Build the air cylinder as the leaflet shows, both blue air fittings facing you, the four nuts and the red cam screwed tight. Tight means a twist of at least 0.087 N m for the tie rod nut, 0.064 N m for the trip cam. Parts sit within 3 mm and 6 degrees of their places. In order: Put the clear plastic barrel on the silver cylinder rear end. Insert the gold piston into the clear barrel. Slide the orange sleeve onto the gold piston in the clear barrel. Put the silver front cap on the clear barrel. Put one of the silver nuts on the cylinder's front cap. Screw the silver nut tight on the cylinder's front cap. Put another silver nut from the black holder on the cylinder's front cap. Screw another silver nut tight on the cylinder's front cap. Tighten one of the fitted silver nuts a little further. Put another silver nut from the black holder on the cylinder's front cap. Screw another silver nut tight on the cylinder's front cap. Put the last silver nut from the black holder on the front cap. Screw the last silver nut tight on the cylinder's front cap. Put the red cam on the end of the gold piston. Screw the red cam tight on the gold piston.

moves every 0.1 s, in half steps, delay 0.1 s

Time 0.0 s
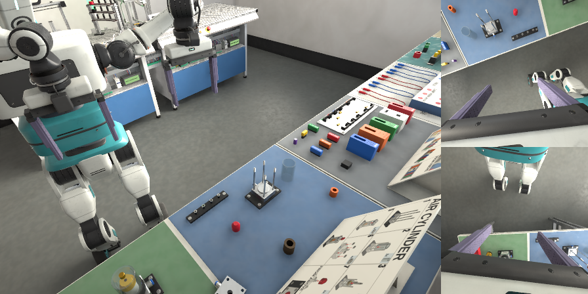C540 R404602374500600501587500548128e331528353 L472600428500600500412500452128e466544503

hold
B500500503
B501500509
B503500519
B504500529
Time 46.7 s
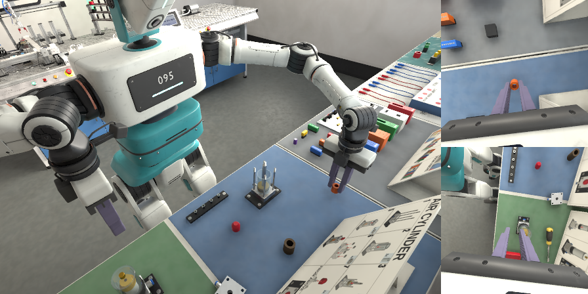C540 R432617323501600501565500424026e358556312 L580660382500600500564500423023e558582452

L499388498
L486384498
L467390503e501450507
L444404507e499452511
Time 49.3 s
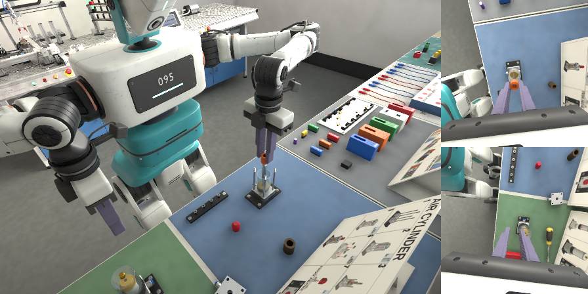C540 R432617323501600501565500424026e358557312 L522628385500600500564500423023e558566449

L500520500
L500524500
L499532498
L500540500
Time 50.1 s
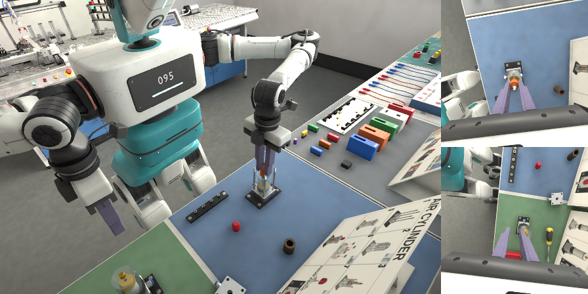C540 R432617323501600501565500424026e358557312 L522643386500600500564500423023e558573449

L500504500
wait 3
R500500500500500500540 L500500500500500500514
R500500500500500500540
R500500500500500500540
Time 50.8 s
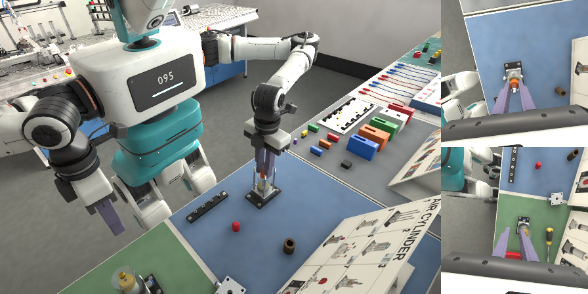C540 R432617323501600501565500424026e358556312 L522645386500600500564500423023e558574449

R500500500500500500540
R500500500500500500540
R500500500500500500539
hold
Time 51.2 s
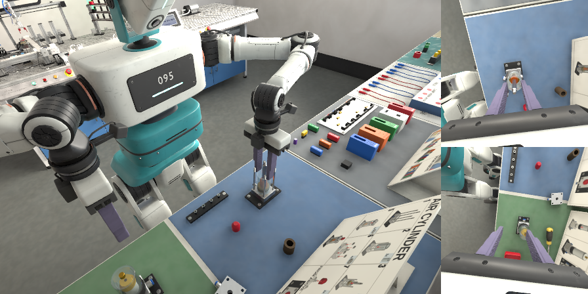C540 R432617323501600501565500424065e358556312 L522645386500600500564500423037e558574449

hold
hold
hold
R504500499500504500500 L500490500
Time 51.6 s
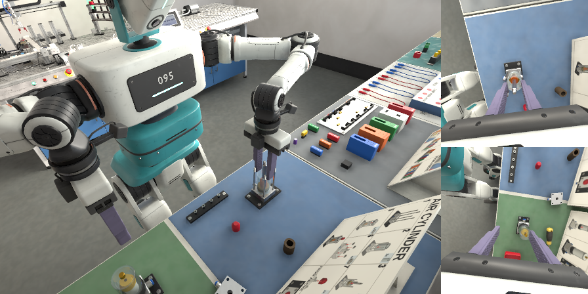C540 R432617323501600501565500424082e358556312 L522645386500600500564500423037e558574449

R513500497500510500500 L500472500
R529500492500518500500 L500450503
R547502485500530500500 L501428504
R568500479500546500500 L511428520
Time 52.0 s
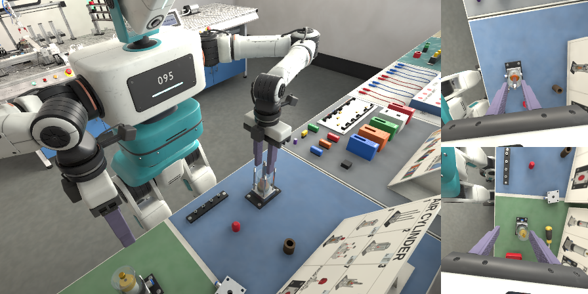C540 R437617322501600501556500417082e361554310 L522637386500600500564500423037e558571449

R590500474500560500500e584452484 L525446544
R604500470499568498500e598450488 L539466571e505484586
R609502467499572498500e603460492 L549478594e496492613
R611502465499574498500e607470499 L556480606
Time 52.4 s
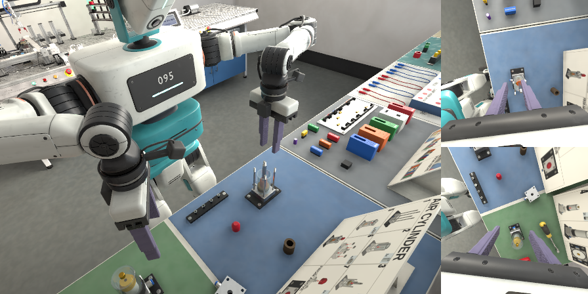C540 R457617316500600500513500401082e380545307 L528626398500600499564499423037e559565461

R615504467499576498500 L559478609
R609516469499570498500 L560476611
R592536470499560498500 L559478609
R567564475498546497500 L558480605
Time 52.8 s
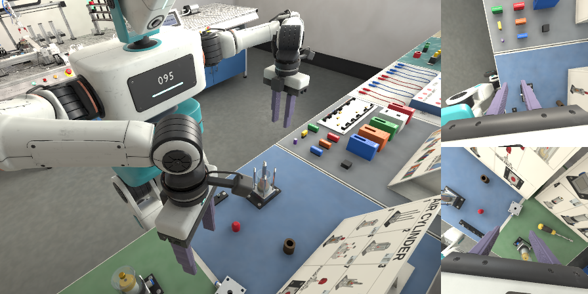C540 R480620309500600500460500408082e404540307 L541621422500600499564499423037e554567490

R546590481498532497500 L556478602
R527608489499520498500e539542494 L545480585
R512618496499510498500e529546492 L531484557
R503618498e521550491 L516492533
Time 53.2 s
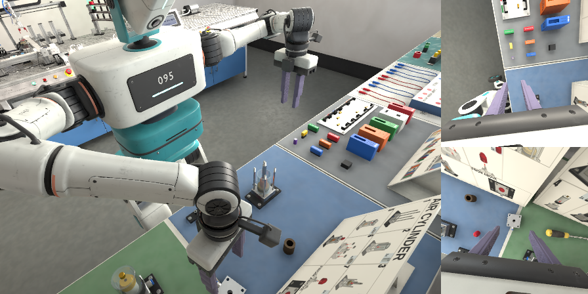C540 R489640306500600499440499420082e418548307 L552617442500600499564499423037e542571511

R502614499e521552494 L508498514
R501592502 L502500503
R501558502
R500528500
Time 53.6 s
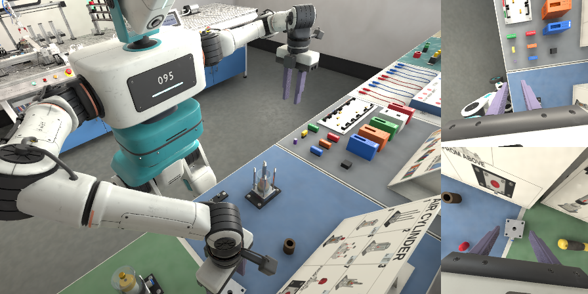C540 R490662306500600499440500420082e423559306 L553616445500600500564500423037e540571514

hold
hold
hold
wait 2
R498504501
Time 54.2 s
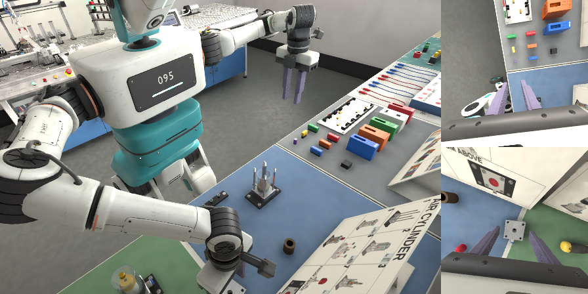C540 R490665306501600499440500420082e424561306 L553616445500600500564500423037e540571514

R500512503
R500522500
R500528500e500524497
R500524500e496528495
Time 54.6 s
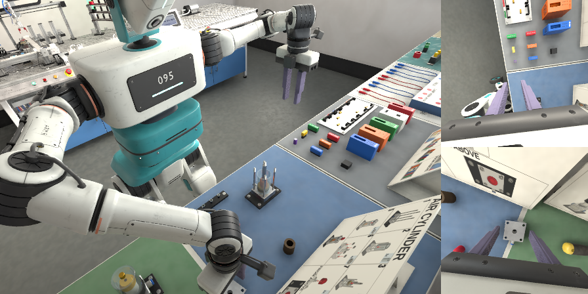C540 R489668306501600499440499420082e425562306 L553616445500600500564500423037e540571514

R499516498e495518497
Re499508498
R498502501500502500500
hold
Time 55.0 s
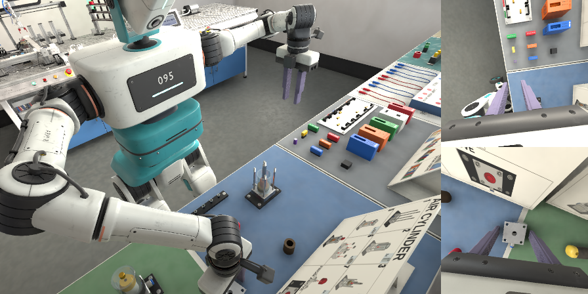C540 R489671306501600499440500420082e424567305 L553616444500600500564500423037e540571514

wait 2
R500500500500500500460
R500500500500500500460
R500500500500500500460
hold
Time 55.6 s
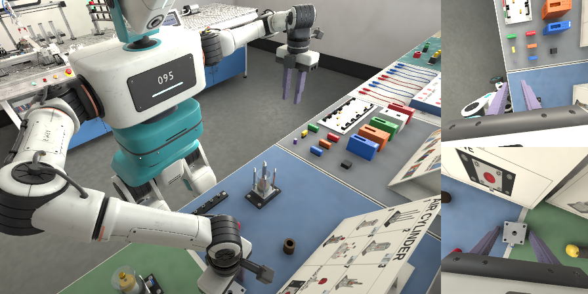C540 R489671306501600499440500420072e424567305 L553616445500600500564500423037e540571514

R500500500500500500460
R500500500500500500490
R500492500500500500490
R500480500500500500490
R501456502
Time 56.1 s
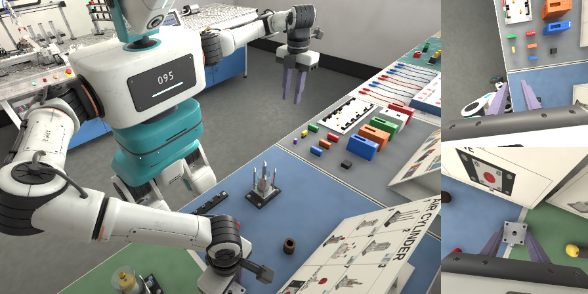C540 R489671306501600499440500420058e424566305 L553616445500600500564500423037e540571514

R501426504500502500500
R502402506500504500500
R499390506500504500500
R504388515501504502500
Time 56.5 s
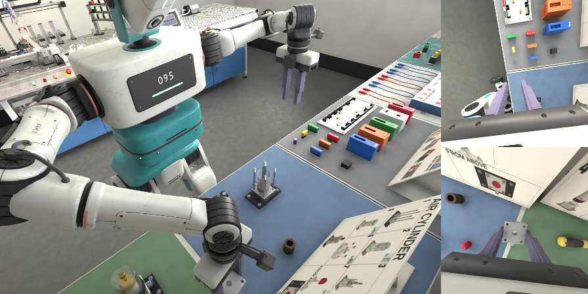C540 R489656307501600499438500421058e420559305 L553616445500600500564500423037e540571514

R509396531501506502500
R521412555500506500500e512448521
R532430579500506500500
R541454596501508502500
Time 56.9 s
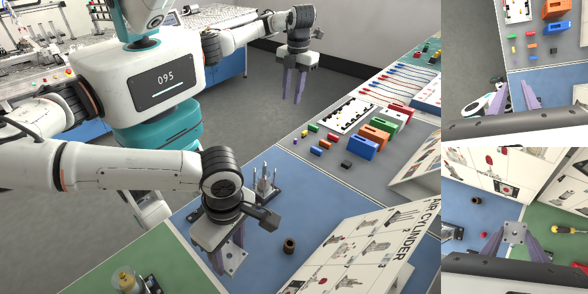C540 R492633314501600499435500424058e419547308 L553616444500600500564500423037e540571514

R544476600501508502500
R546488602500506500500
R546492606502506499500
R545496607502506499500
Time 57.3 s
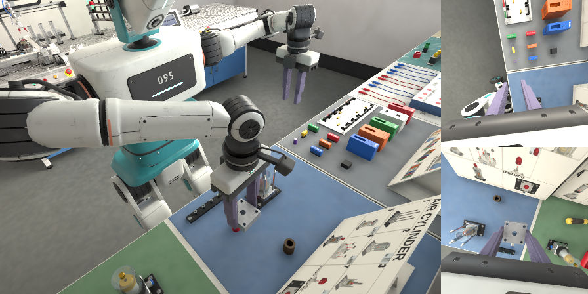C540 R501626336500600499431499428058e432542316 L553616444500600500564500423037e540571514

R544500606500506500500e562488555
R541502606500506500500
R541502603500506497500
R541502600500506497500
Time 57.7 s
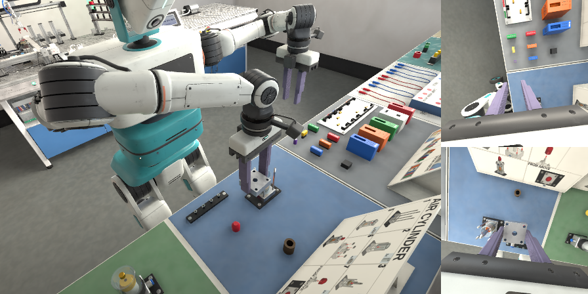C540 R510626360500600499428499431058e446540328 L553616445500600500564500423037e540571514

R542502594502506499500
R534500578
R521500552500502500500
R511500527
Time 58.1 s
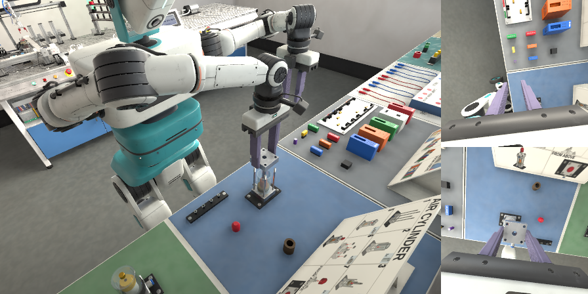C540 R519627380500600499425499434058e457542342 L553616445500600500564500423037e540571514

R504498512
R501498504502500499500
hold
hold
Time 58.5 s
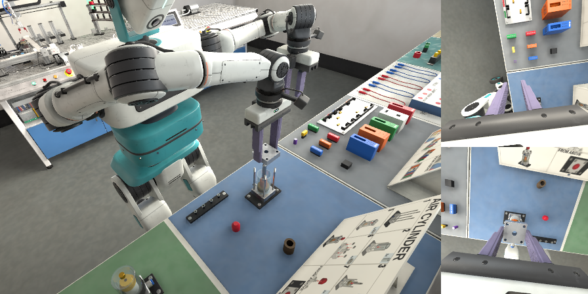C540 R520627384500600499424500434058e459542345 L553616445500600500564500423037e540571514

hold
R500508503
R499518506500502500500
R498524504
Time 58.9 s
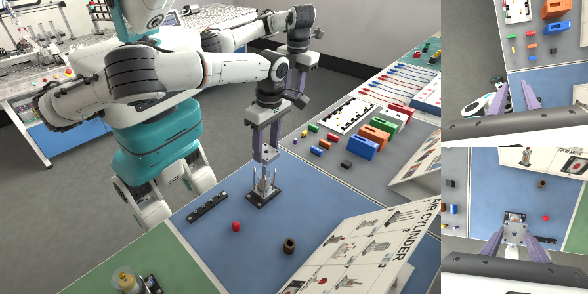C540 R520627384501600499424500434058e459542345 L553616445500600500564500423037e540571514

R498526501
R500524500
R500522500
R500518500
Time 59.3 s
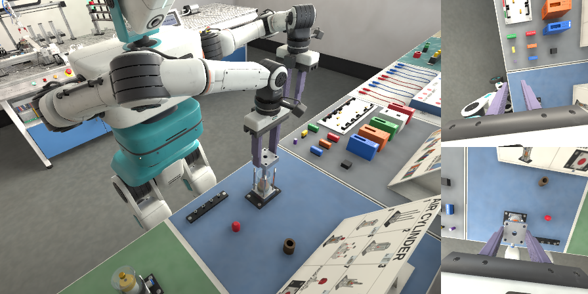C540 R520633385501600499424500435058e461545345 L553616445500600500564500423037e540571514

R500516500
R500514500
R500512500
R501508502
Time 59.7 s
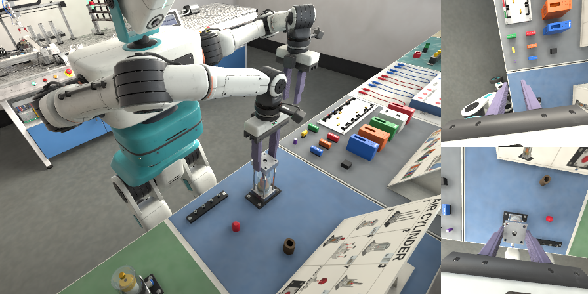C540 R520637385501600499424500435058e461547345 L553616445500600500564500423037e540571514

hold
hold
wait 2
R500500500
R500504500
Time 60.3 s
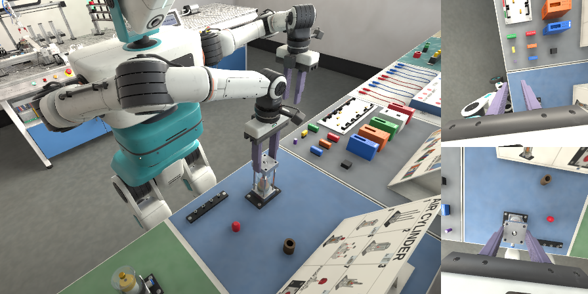C540 R520638385501600499424500435058e462547345 L553616445500600500564500423037e540571514

R498506501
R498504501
R500502500
R503502500
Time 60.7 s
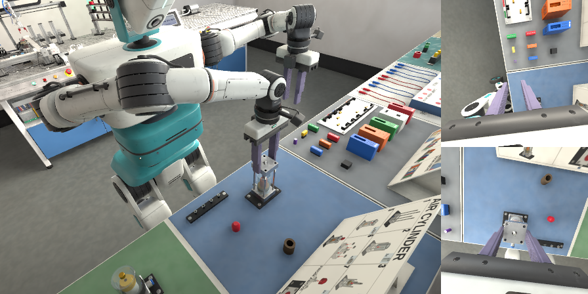C540 R520639385501600499424500435058e462548345 L553616445500600500564500423037e540571514

hold
R500502500
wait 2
R502504499
R500504500
R500506500
R500508500
R500512500
R498516501
R500500500
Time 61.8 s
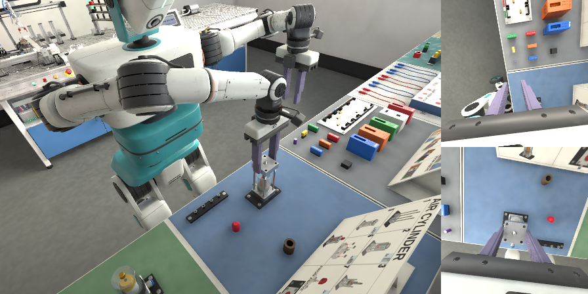C540 R520639385501600499424500435058e462548345 L553616445500600500564500423037e540571514

hold
hold
hold
hold
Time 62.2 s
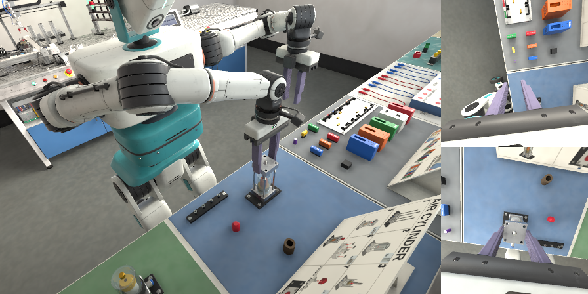C540 R520639385501600499424500435058e462548345 L553616445500600500564500423037e540571514

hold
R500498503
R500494503
hold
hold
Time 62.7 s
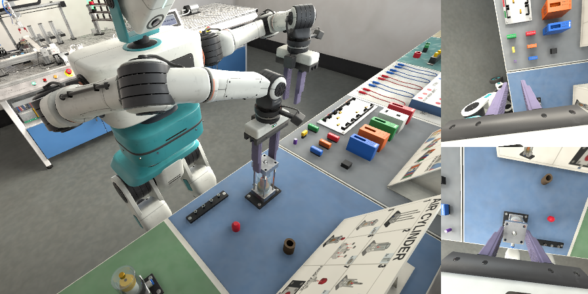C540 R520639385501600499424500435058e462548345 L553616445500600500564500423037e540571514

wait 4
R499500498
R498500497
hold
R499502498
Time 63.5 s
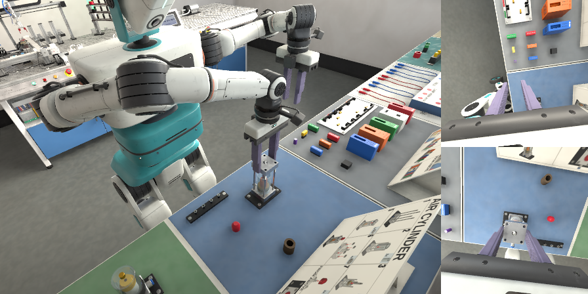C540 R520639385501600499424500435058e462547345 L553616445500600500564500423037e540571514

R498502501
R498502501
R501502502
hold
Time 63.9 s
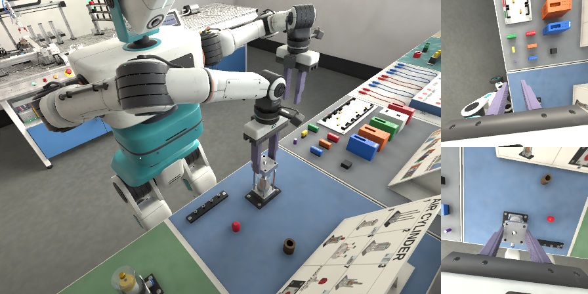C540 R520639385501600499424500435058e462548345 L553616445500600500564500423037e540571514

R502504503
R500504503
R497504500
R499504498
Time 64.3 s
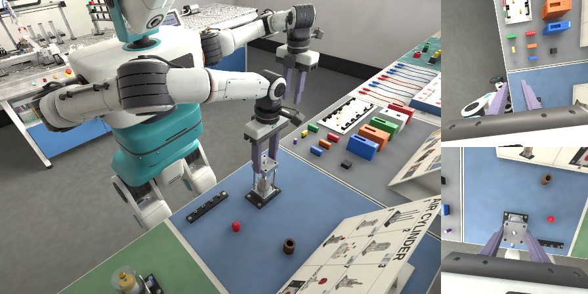C540 R520639385501600499424500435058e462548345 L553616445500600500564500423037e540571514

R499508498
R500510500
R499516498
R499520498
R500500500
hold
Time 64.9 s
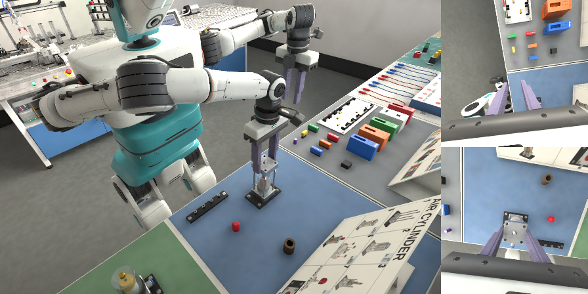C540 R520639385501600499424500435058e462548345 L553616445500600500564500423037e540571514

hold
hold
hold
hold
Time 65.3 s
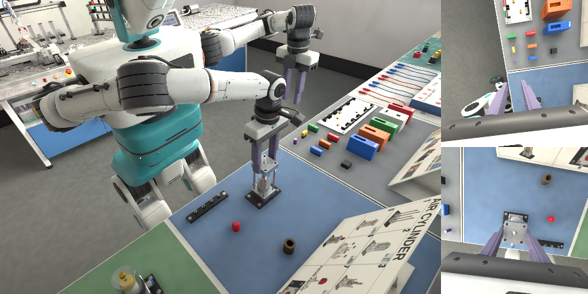C540 R520639385501600499424500435058e462548345 L553616445500600500564500423037e540571514

R500496497
R499494496
hold
hold
R500498500
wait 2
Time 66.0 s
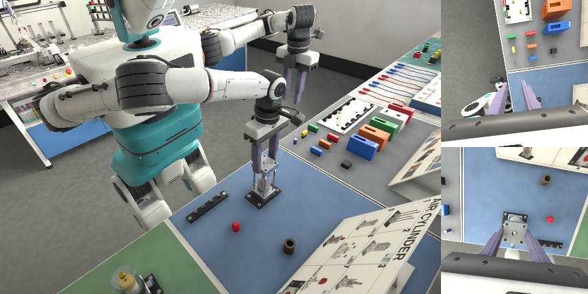C540 R520638384501600499424500435058e462547345 L553616445500600500564500423037e540571514

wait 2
R500500503
hold
R501502502
R503504500
hold
